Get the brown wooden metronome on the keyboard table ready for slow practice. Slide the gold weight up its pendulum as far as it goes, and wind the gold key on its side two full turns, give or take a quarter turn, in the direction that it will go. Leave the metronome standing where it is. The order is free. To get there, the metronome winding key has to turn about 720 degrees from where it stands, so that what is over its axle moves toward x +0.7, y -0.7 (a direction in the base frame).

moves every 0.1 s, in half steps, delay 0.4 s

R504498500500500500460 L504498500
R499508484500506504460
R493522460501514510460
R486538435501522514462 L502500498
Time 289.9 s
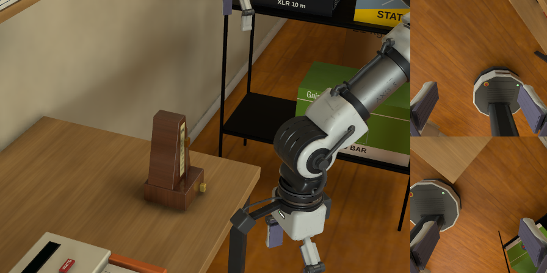C532 R524658642500600500461500592096e582579691 L537677447500600500461500592096e599581473

R480548413499530518500
R475554403499534522500
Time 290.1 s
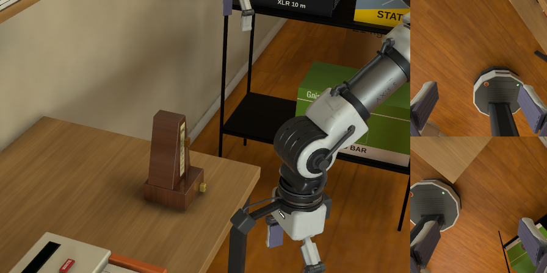C532 R524658642500600500461500592088e582579691 L537677447500600500461500592096e599581473

R477556401498534524500
R477556401498534524500
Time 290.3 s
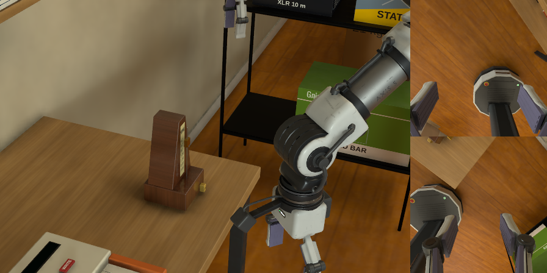C532 R523661638496600501467498594050e580575687 L537677447500600500461500592096e599581473

R477556403496534524500
R477558401496534524500
